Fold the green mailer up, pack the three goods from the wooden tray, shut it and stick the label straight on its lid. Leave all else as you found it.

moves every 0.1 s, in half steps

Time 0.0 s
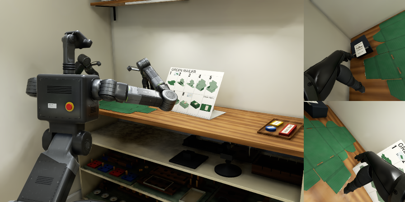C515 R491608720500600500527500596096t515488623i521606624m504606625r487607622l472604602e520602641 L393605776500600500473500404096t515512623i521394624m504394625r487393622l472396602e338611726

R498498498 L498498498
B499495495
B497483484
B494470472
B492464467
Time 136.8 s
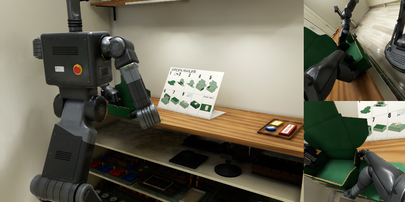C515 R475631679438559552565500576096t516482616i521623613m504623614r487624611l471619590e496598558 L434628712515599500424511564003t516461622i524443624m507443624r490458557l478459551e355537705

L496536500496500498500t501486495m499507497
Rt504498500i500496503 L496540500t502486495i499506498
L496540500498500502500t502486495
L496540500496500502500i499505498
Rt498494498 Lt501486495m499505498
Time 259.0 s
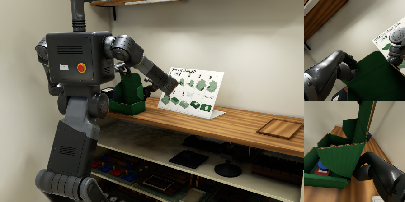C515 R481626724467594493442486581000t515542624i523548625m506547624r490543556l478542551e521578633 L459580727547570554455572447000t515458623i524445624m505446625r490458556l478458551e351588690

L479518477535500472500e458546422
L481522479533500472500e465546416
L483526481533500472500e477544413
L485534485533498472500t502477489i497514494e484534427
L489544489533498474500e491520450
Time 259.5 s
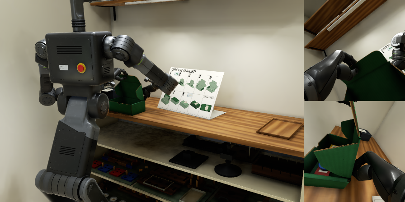C515 R481625724467594493442486581000t515542624i523548625m506547624r490543556l478542551e521578634 L455583723560538570475592470000t516456622i524444624m505444625r490457556l478458551e343598671

L494550494531500474500e499510478
L498558500531500474500t502480490i496515493m500518490e510502501
L502560506531500474500
L507554510527500477500
L511548513523502481500t502477489i497512495m500516491
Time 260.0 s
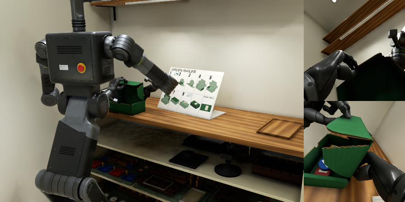C515 R481625724467594493442486581000t515542624i523548625m506547624r490543556l478542551e521577634 L456594723565505576497600496000t515459623i523446623m505446624r490457556l478458551e347599671

L509534512513502487500
hold
hold
Li500511496m498516492
hold
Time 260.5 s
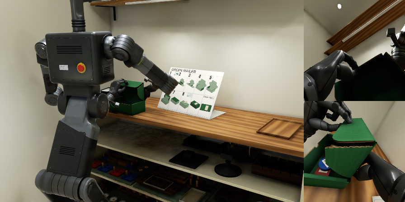C515 R481625724467594493442486581000t515542624i523548625m506547624r490543556l478542551e521577634 L457596725565498576502600501000t515459623i522446623m508444625r490457556l478458551e352599673

hold
hold
L498508498496498506500t501484493i498506497m497510495
L496506496494496508500t500497499i499501499m499502499
L494504494492496508500t500501500i500499500m500499500
L492498492488496509500t500502500i500499500m500499500
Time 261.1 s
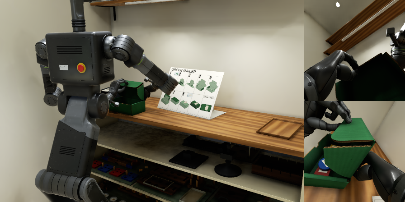C515 R481626724467594493442486581000t515542624i523548625m506547624r490543556l478542551e521578634 L456596724564502577499600498002t516460624i524444624m510443625r490457556l478458551e351599672

L483486481481496515500t500502500i500499500m501499500
L472472469473498523500t500503500i500499500m500498500
L468462464469500528500t500508500i500493500m500493499r500502502l500501502
L470458468467500526500t500514500i501485500m499487498r500501504l500501503
L481456475467500526500t500518501i500479500m498485499r500503504l501502505
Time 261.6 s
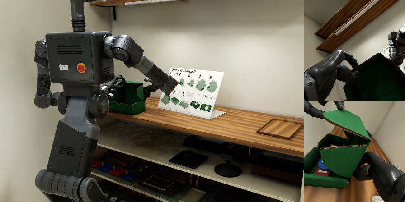C515 R481626724467594493442486581000t515542624i523548625m506547624r490543556l478542551e521578634 L451591718560531574481595476019t515468624i524435625m510434625r490458558l478459553e339600662

L489456485469500526500t500518501i499477500m498485500r500501506l500501503e493500490
L496458492469500526500i499490500m497490501r500500504l501502504e504490532
L496460496467500528500i499499501m498495501r500500504e511482561
L496464494467502528500i500504501l501501503e522480571
L498464492467502528500r500500502l500500502e536478572
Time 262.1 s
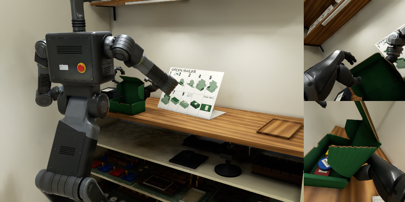C515 R481626724467594493442486581000t515542624i523548625m506547624r490543556l478542551e521578634 L448582715550562561461579452053t515486625i523418626m507419625r490460565l479461558e340598669

L498464494467500528500e550478571
L500466498467500528500r500500501e562474571
L508472508467500528500
L517474517467502528500
L525476527467500528500
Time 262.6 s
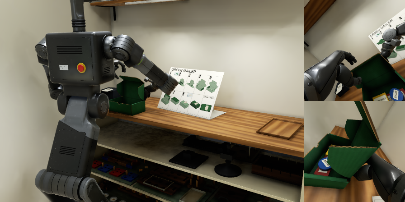C515 R481626724467594493442486581000t515542624i523548625m506547624r490543556l478542551e521578634 L449575715532586540446551433052t515486625i524419626m507419626r490460566l479461560e356592687

L530480530467500526500
L532482532467500526500e579446558
L530484532467500526500e562426565
L530484534467500528500e548412570
L530490534467500526500e541408562
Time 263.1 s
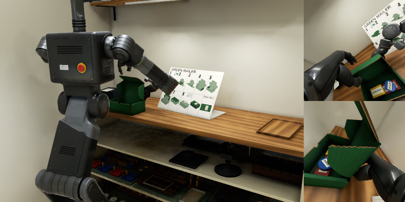C515 R481625724467594493442486581000t515542624i523548625m506547624r490543556l478542551e521577633 L456572723510599513437516424052t515486625i524419626m507419626r490460566l479461560e374576702

L532500538467500526500e539414550
L536510542467500526500e538416540
L538516544467500526500e542416532
L534518540471500524500e543422522
L521512527483500513500e531452510
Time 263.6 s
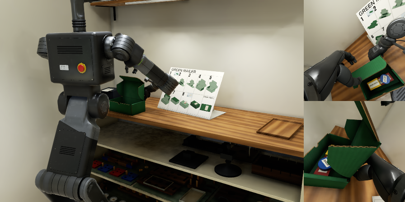C515 R481626724467594493442486581000t515542624i523548625m506547624r490543556l478542551e521578633 L465575732486598484438479424052t515486625i524419626m507419626r490460566l479461560e385554712

L507504510494500504500e512482503
hold
hold
hold
R496498500500498500500 L502520496494500504500e504494500
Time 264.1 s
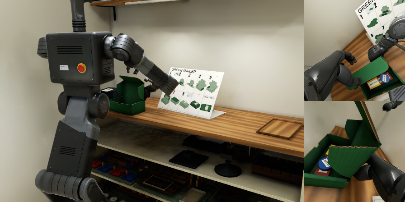C515 R481626724467594493442486581000t515542624i523548625m506547624r490543556l478542551e521578633 L466575733484597481438476425052t515486625i524419626m507419626r490460566l479461560e386552712

R494498500500496500500 L504542492488500509500e508492500
L497552486487500511500e506502498
L489552479488500509500
L478548471490500507500
L472546467494500504500
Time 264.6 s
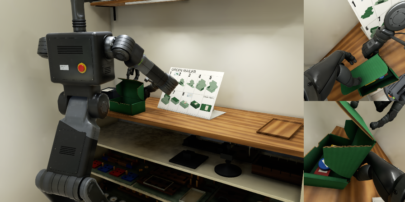C515 R481626724467594492441486580000t515542624i523548625m506547624r490543556l478542551e520578634 L465586730478594473440465428052t515487625i524419626m507419626r490460566l479461560e386554712

L468548468
L468548468502500500500
L472544471512500491500
L477538473521500483500t499500500
L479532473527500477500
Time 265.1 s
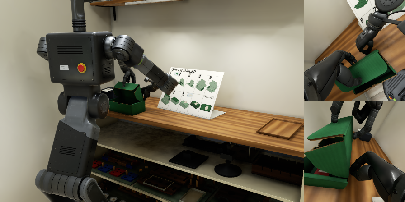C515 R481626724467594492441486580000t515542624i523548625m506547624r490543556l478542551e520578634 L458598722481596478439471426054t515488625i524419626m507419626r490460566l479461560e376564710

L479528473529500474500
L479526475531500474500t500498500e439548475
L479526477531500474500t500497500
L481528479529500474500t500496500
L483526481527500477500
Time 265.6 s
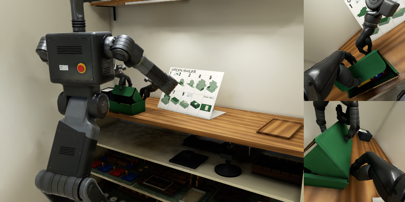C515 R481626724467594492441486580000t515542624i523548625m506547624r490543556l478542551e520578634 L454605717502600503436504423055t515489624i524419626m507419626r490460565l479461560e360575704

L489518487519500485500t500495500r500500502
Lt500497500m500501500
L498502498502500498500t501494499i500503499m500504499r500500499l500500499
Lt501492499i500504499r500500497l500500497
L500500500m499504499
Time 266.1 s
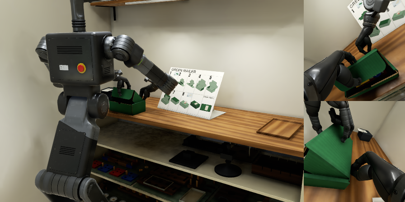C515 R481626724467594492441486580000t515542624i523548625m506547624r490543556l478542551e520578634 L453607716509599511437514424054t515489624i524419625m507420625r490460565l478461558e356578701

Li500504500r500500497
Lr500500497l501499498
Ll501499498
L496506496506500494500t501495500i500503500m500503500r500499498l501499498
R498496498 L491516490517498485500t500497500i500502500
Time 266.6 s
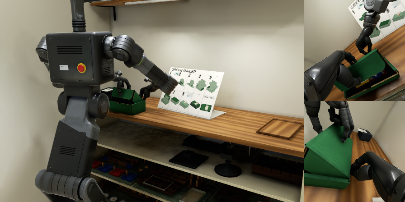C515 R481626724467594492441486580000t515542624i523548625m506547624r490543556l478542551e520578634 L453608716512598514437518424053t515488624i524420625m506420625r490459560l479460555e355578701

R498496496500498500500 L487526485527498479500t500498500m500502500
L485530483531498476500i500501500m500501500r499500501l500500501
R498498498 L485524483523500483500t501499500r500500502l500501502
L487512487508500494500r500500503
L494508492492500506500
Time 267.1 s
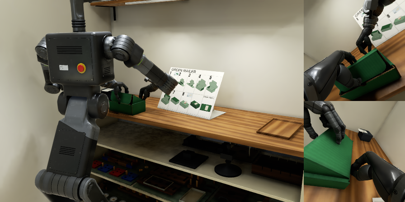C515 R480625724467594492440486579000t515542624i523549625m506547624r490543556l478542551e520578634 L451612712524593529442537428056t515490624i524418625m506418626r490459562l479461556e346585692

L500516498481500515500t501493500i499504500m500504499e519486519
L502518500479500517500t501491500i499505500m500506499r500499498l500499499
L500514500l500499498
Lr500500497
Lt500496500m500502500r499500497l500500498
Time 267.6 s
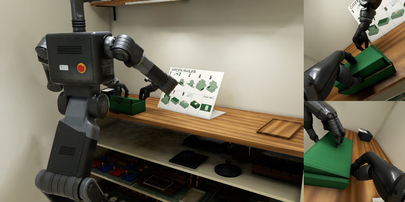C515 R480625724467594492440486579000t515542624i523549625m506547624r490543556l478542551e520578634 L451615712516597519439525425049t515486624i523423625m506421625r490459560l478460555e349583695

Lt500498500i500499500m500501500r499500499
L498502500498500502500t500499500l501500500
L498504498489500511500t500501500i500498500r500500502l501500502
L496506496479500517500m500501501r500500503
L494506494473500521500t500499500m500500501l500501502
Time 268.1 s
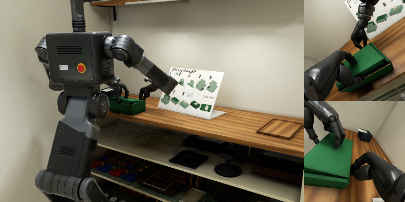C515 R481625724467594492440486579000t515542624i523549625m506547624r490543556l478542551e520578634 L450616711509599510438513423051t515486624i523421625m506419625r490459562l479460556e351582697

L491508490473500521500t500501500i500499500r500501505l500501504
L498498498502500498500m500501500r500501503l500502503
Lm500502500r500501503l501501502
Lr500500501l500500501
hold
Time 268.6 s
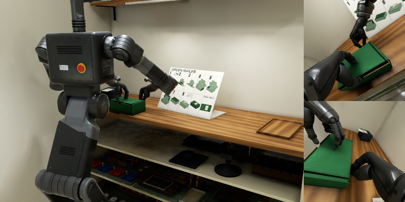C515 R480625724467594492440486579000t515542624i523549625m506547624r490543556l478542551e520578634 L450616711508599509437511423052t515487624i523420625m506420626r490460566l478461559e352582697

hold
R498498498 L498510494485500513500
L493520488473500523500l501500500
L495516490479500519500
R498500498
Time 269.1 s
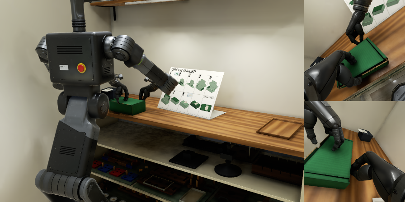C515 R480625724467594492440486579000t515542624i523549625m506547624r490543556l478542551e520578634 L449618710498600497437496422053t515487624i523419625m506419625r490460566l479461560e356581699

Li501500500
L496512492496502502500
Li501501500
R498498498
hold
L495510490504500498500
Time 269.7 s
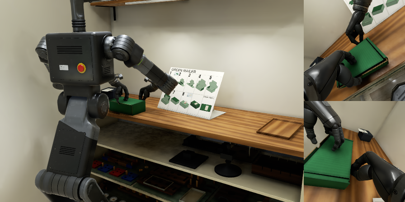C515 R480626724467594492440486579000t515542624i523549625m506547624r490543556l478542551e520578634 L449618710498600497437496423053t515487624i524419625m506419625r490460566l479461560e356580699

L497508482513500489500
R498498496 L499506476521502483500i501501501m501501500
L501502474527502479500e473518475
R498498496 L505500476527500477500e475520475
L509502477529500476500i499500499
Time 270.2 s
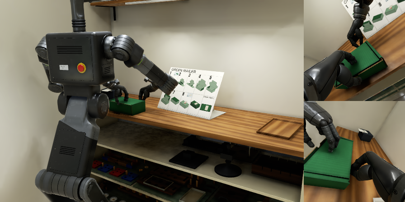C515 R480626724467594492440486579000t515542624i523549625m506547624r490543556l478542551e520578634 L450619706512598515438519424052t515487624i525420626m507420625r490460566l479461560e351585694

R498498498 L513508479527500477500m499500500
L517508483525500479500
R498496496 L515506489519500483500
L514500499
R498498498500502500500 L512498507
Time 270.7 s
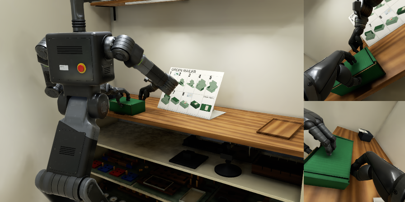C515 R480625723467594492440486579000t515542624i523549625m506547624r490543556l478542551e521578633 L455620704526591532442542430052t515487624i524420625m506420625r490460566l479461560e349590687

R496498498 L511498511
L509498510t500498500
L504498506t500496500
Lt501494500
hold
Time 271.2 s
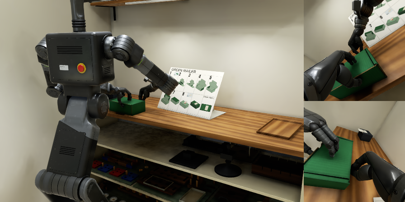C515 R480625723467594492441486580000t515542624i523548625m506547624r490543556l478542551e521578633 L456620705526591532442541430056t514491624i524420625m506420625r490460566l479461560e351590688

Lt501493500
R498498498 L496498500t501492500
R502498502 L486488493498502502500t501491500
R508496506 L473472487496504504500t501491500
R512490505500504498500 L476448501e485476525
R514486503500506498500 L485434525t500502500e494468534
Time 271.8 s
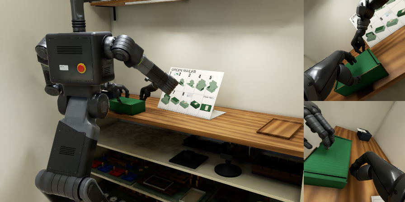C515 R482625724467594492442487581000t515542624i523549625m506547624r490543556l478542551e521577634 L453613705525592530440539430047t516482624i524420625m506420625r490460566l479461560e348588690

R514484499500508496500 L503440558504500496500t500504500e500466536
R514480497500508496500 L517458583510500491500t500505500e500468530
R512474493500510496500 L521472599513500489500t500503500e499472526
R512468491500512494500 L516476605515500487500e495476522
R511466489500514494500 L496480604515500487500e479478515
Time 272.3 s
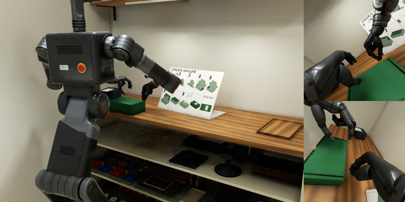C515 R486619723471595495449489585000t515542624i523549625m506547624r490543556l478542551e525575631 L457604728532587538444550434052t515487624i524420625m506420625r490460566l479461560e348580697

R509464487498516494500 L475484601515500485500e462480508
R507464488498516494500 L451490597515500485500e448482497
R501466488498514492500 L435496594517500485500e441486489
R497466486498514492500 L429498588517498487500
R491470484498514494500 L426500582517496487500
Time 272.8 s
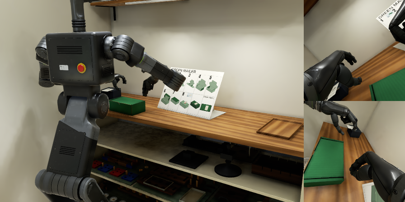C515 R487612721475597496459493591000t515542624i523549625m506547624r490543556l478542551e530571627 L445602751541578548450563441052t515487624i524420625m506420625r490460566l479461560e336576697

R485472485498516494500 L418504571517490489500
R481474483498516494500 L409510555516484493500e456516458
R477476483498514494500 L402510547516480495500e458516456
R475476483498514496500 L398510546518478495500e463518454
R475478483496514496500 L396512544518476495500e469518454
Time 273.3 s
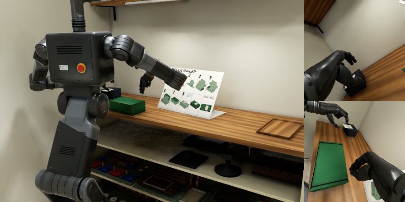C515 R482605717479598497473497596000t515542624i523549625m506547624r490543556l478542551e532570625 L420605767537566566463575445052t515487624i524420625m506420625r490460566l479461560e325579687

R473478483496516494500 L396512546518476495500e476516459
R473478483496516494500 L396512546518476495500e480516463
R475478483498514494500 L406512541516478495500e486514471
R483484489 L439508525510484495500e493508482
R494492494
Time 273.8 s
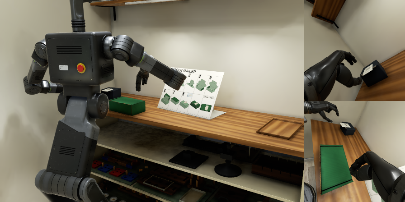C515 R476601714483599497483500599000t515542624i523549625m506547624r490543556l478542551e531570626 L398607778527556578475582449052t515487624i524420625m506420625r490460566l479461560e320582678

L500498498502498500500
hold
hold
L500498498
hold
L502502502t500497500i500503500m500503500
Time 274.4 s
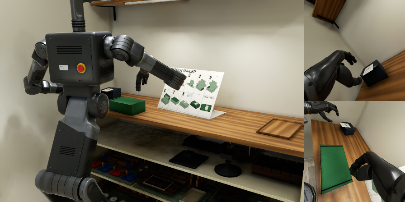C515 R477601714483599497483500598000t515542624i523549625m506547624r490543556l478542551e531570626 L398607778527556578475583450052t515487624i524420625m506420625r490460566l479461560e320583678

L513524519502500500500t500495500i500508500m500508500
L524548539504500498500t500495500i500510500m500505500
L531558548504500498500t500495500i500504500m500505500
L529548549504500498500t500496500i500503500m500504500
L524530543t500496500
